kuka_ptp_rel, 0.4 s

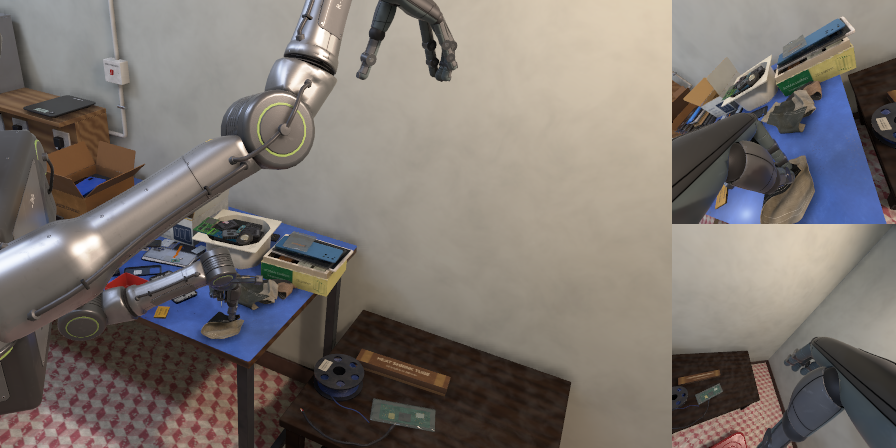R joints 112 5 46 11 -116 27, 739 33 818, 0 0 -100, 100 0 0, 114, tips 18 -13 147, 25 124 148, 5 125 149, -15 125 145, -33 123 122. L joints 5 11 107 -24 -102 69, 508 423 56, -1 -3 -100, -27 -96 3, 0, tips 17 -48 149, 19 -63 150, 8 -54 74, -12 -51 67, -26 -50 60. Torso joints 843. Camera 302 -856 1054, 31 82 -48, 94 -32 7

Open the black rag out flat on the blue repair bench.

L: PTP_REL {A1 -0.22, A2 -0.54, A3 -3.41, A4 -0.21, A5 3.24, A6 1.34}
L: GRIP(0.1)
